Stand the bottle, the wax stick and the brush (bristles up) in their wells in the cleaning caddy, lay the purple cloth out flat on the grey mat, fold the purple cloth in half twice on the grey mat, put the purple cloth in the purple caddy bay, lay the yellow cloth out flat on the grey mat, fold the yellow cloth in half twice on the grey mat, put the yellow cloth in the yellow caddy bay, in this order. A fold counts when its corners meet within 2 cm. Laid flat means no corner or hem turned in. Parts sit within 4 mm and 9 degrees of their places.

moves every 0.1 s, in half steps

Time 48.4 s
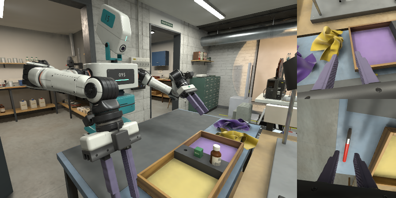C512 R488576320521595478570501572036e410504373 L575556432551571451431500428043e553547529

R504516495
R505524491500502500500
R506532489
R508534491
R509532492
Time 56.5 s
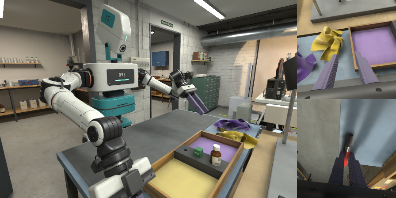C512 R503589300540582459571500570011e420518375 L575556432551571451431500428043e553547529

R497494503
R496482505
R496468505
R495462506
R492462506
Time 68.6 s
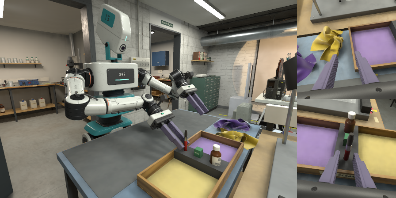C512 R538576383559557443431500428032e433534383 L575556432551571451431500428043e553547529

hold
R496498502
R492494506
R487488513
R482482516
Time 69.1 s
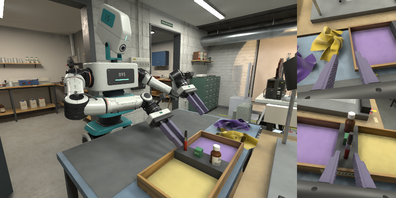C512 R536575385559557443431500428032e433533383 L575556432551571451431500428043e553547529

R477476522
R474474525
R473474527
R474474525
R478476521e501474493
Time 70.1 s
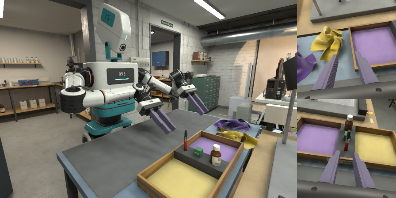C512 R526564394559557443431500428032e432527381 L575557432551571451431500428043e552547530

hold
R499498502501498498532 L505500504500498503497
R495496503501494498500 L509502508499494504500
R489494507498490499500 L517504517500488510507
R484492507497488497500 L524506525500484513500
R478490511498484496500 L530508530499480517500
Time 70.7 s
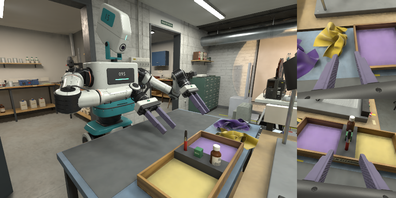C512 R524563396564556447436501423064e427526379 L579557435550574455437495423040e553546530

R474490513500480497500 L533510532499476520500
R474490513498480496500 L535508533501474521500
R478488511498480496500 L535508533501474521500e503500497
R477490512497480497500e447484486 L535508533499476520500
R474488513498480496500 L535506533499476520500
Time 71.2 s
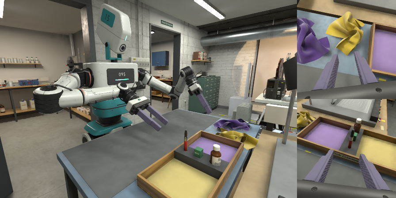C512 R517560399575553459451501413064e413524374 L588560445543583465459484410040e553546531

R474488513498480496500 L536504535499476520500
R477492512500480497500 L535508533499476520500
R479492514500480497500 L535510533499474520500
R479488514498480496500 L535510533501474521500
R477488512498480496500 L535510533501476521500
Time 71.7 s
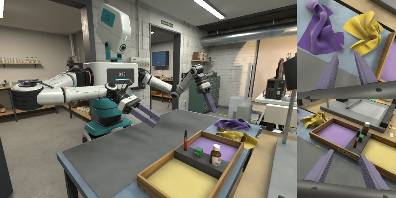C512 R510557403583549474469501405064e396521373 L598562454532591474486478404040e555543531

R476490514498480496500 L535508533499476520500
R476490514498478496500 L535510533500474518500
R476492517500478497500 L532514531502474517500
R476494514500478497500 L530516527503474515500
R475494515499476494500 L529518528504472514500
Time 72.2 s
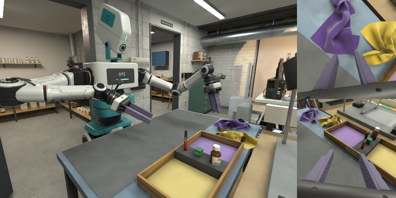C512 R503555407588546491489500401064e379518376 L608566463521596481514478403040e556539529

R475494515501474493500 L526520529506470512500
R473496517501474496500 L524524527507470511500
R473496517501474496500 L524526525507470511500
R473498517502474494500 L524524525505472509500
R479498514501478496500 L519520524504476508500
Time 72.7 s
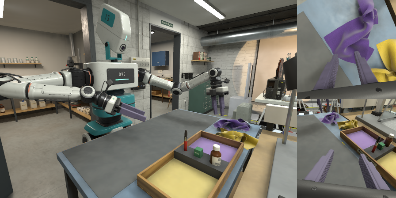C512 R496553412590541513514501401064e364513382 L615572470513599491542486410040e557536525

R483496512501482496500 L516516518504480508500
R484496513501482496500 L516514515505482507500
R485498509500486497500 L514512514503484505500
R487498507500488497500 L513510513502486504500
R488498508500486497500 L513510513502486504500
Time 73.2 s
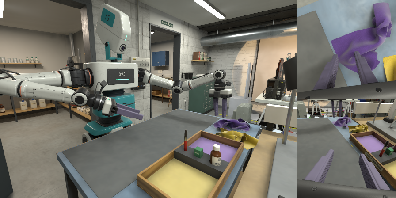C512 R492552414589538525527501404064e359510384 L618576474508600496557492418040e557533522

R489498507500486497500 L514510511503486505500
R487498510500486497500 L513512513503486505500
R481496513500484497500 L516516515504482508500
R481494513501484496500 L515516517504482508500
R488496508501488496500 L510510510502488504500
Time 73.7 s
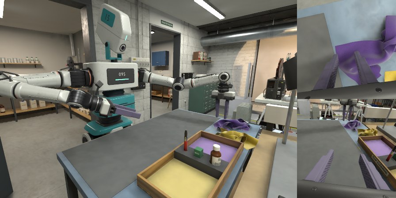C512 R487551417585535539541500409064e356512386 L622580479500600499570499428040e558526517

R495498503500492497500 L506506505502494501500
R497498503
hold
hold
hold
L500502500500498500500
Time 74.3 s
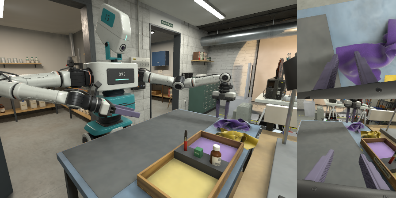C512 R486551417584534541544500410064e356512386 L623580480500600500572500430040e558524516

L502506501
L502510501
L500512500
L500512500
L503510500
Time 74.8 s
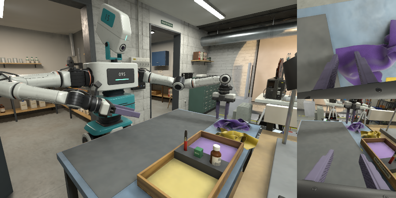C512 R486551417584534541544500410064e356512386 L623583480500600500572500431040e558525516

L503510500
L500510500
L500512500
L502512501
L500510500
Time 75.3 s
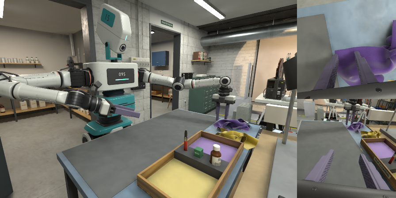C512 R486551417584534541544500410064e356512386 L624586480500600500572500431040e558526515

L500512500
L502512501
L502510501
L500508500
L500506500
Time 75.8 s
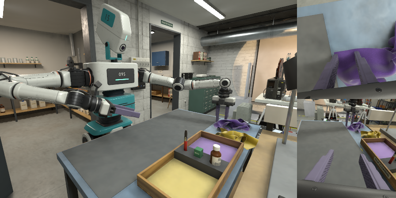C512 R486551417584534541544500410064e356512386 L624589480500600500572500431040e557527515

L502506501
L502506501
L500506500
L499508502
L500510500
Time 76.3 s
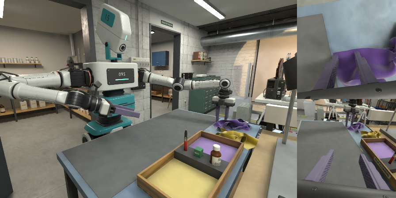C512 R486551417585534541544500410064e356512386 L624590480500600500572500431040e557527515

L500502500
hold
hold
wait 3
L500502500500500500491
hold
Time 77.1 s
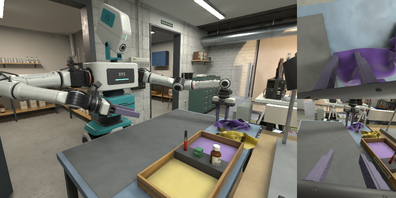C512 R486551417584534541544500410064e356512386 L624590480500600500572500431040e557527515

L500504500
L500506500
L500506500500500500491
L500508500
L500508500500500500491
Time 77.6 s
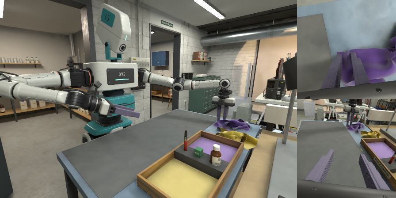C512 R486551417585534541544500410064e356512386 L624590480500600500572500431023e557527515

hold
L500508500500500500494
hold
L500508500500500500497
hold
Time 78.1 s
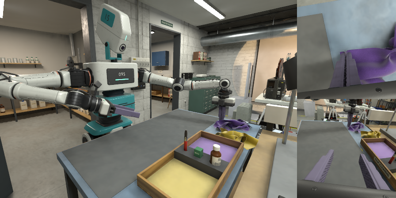C512 R486551417585534541544500410064e356512386 L624590480500600500572500431002e557528515

hold
hold
L500506500502500501497
hold
L500508500
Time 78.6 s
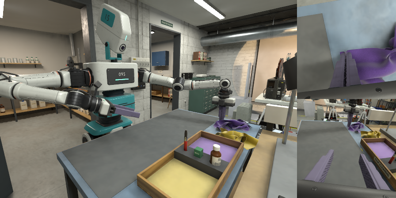C512 R486551417585534541544500410064e356512386 L624590480500600500572500431002e557527515

hold
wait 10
L499504502
L499500502
L499492502
L497484500
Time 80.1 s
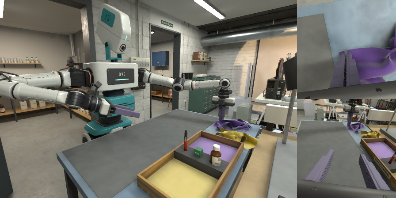C512 R486551417584534541544500410064e356512386 L624589480500600501572501431002e557527515

L497474500
L496466502
L495460503
L491454505
L485450506
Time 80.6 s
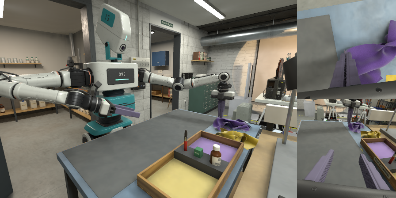C512 R486551417584534541544500410064e356512386 L622579481500600501572500431002e558527518

L479446506
L475442508
L472438509499500502500
L471436510e513470544
L468434510e518446561
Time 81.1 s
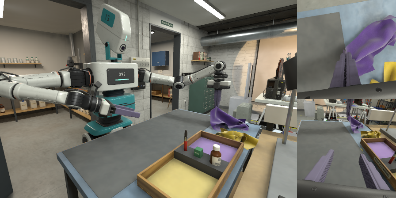C512 R486551417584534541544500410064e356512386 L615561484501600501572500431002e560525526

L466434511e513440557
L462434508e508440550
L461436507e506438543
L461436507e498442537
L458438504e496444533
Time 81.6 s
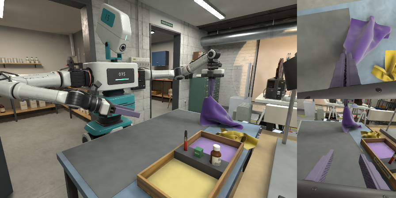C512 R486551417584534541544500410064e356512386 L605545486500600500572500431002e562508539

L455442502e494446529
L452442502e493446525
L451444504e490448522
L450444501e488448518
L449444500e487448516
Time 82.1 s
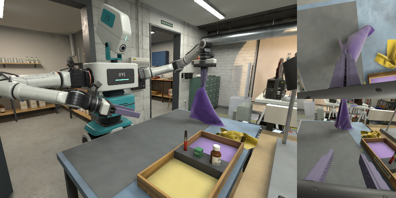C512 R486551417584534541544500410064e356512386 L590527486500600500572500431002e560494546

L448444501e486448514
L449444500e483448512
L448444497e481448508
L447448493e479450504
L445452491e480456499
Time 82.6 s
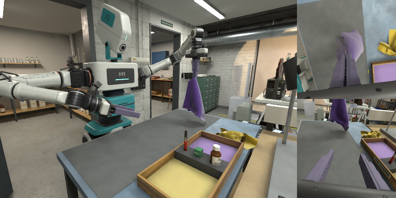C512 R486551417584534541544500410064e356512386 L576512485500600500572500431002e555480550

L446458487e480458496
L447466483e478456495
L446472477e475454493
L449480471e473454489
L448486466e474458484
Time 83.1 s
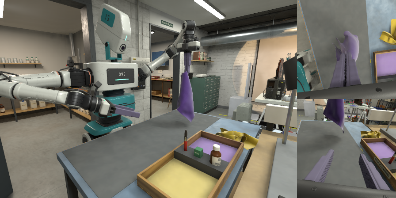C512 R486551417584534541544500410064e356512386 L561504479500600500572500431002e548467548

L448488466
L448490466e485476477
L449492464
L449490464
L447490464
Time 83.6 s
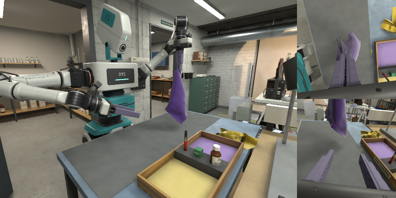C512 R486551417584534541544500410064e356512386 L547501469500600500572500431002e544460541

L447490464
L450492467e481478472
L454492471
L462492477
L471494482
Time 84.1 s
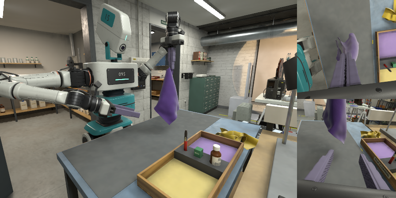C512 R486551417584534541544500410064e356512386 L534499461500600500572500431002e539455533

L483498489
L491500495
L496500499
hold
hold
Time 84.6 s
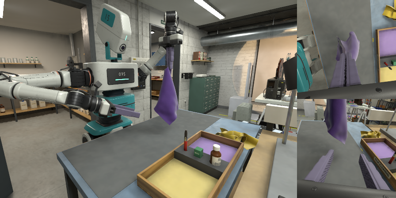C512 R486551417584534541544500410064e356512386 L532499460500600500572500431002e539455532

hold
hold
hold
hold
hold
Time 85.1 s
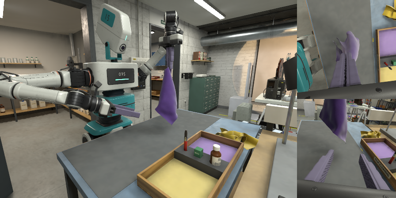C512 R486551417584534541544500410064e356512386 L532499460500600500572500431002e539455532

hold
hold
hold
hold
hold
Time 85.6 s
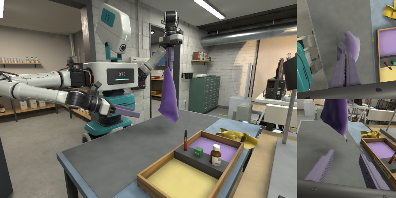C512 R486551417584534541544500410064e356512386 L532499460500600500572500431002e539455532

hold
hold
hold
hold
hold
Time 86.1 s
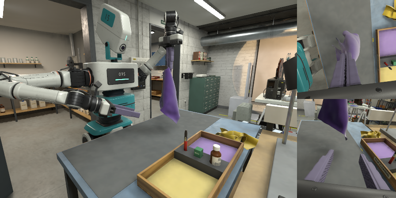C512 R486551417584534541544500410064e356512386 L532499460500600500572500431002e539455532

hold
hold
hold
hold
hold
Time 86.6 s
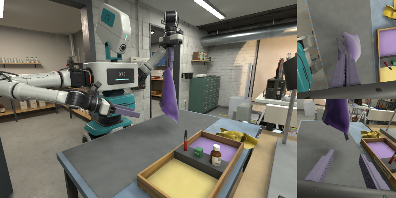C512 R486551417584534541544500410064e356512386 L532499460500600500572500431002e539455532

hold
hold
hold
hold
hold
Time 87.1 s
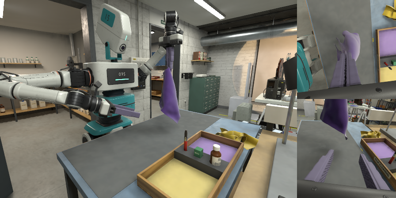C512 R486551417584534541544500410064e356512386 L532499460500600500572500431002e539455532

hold
hold
hold
hold
hold
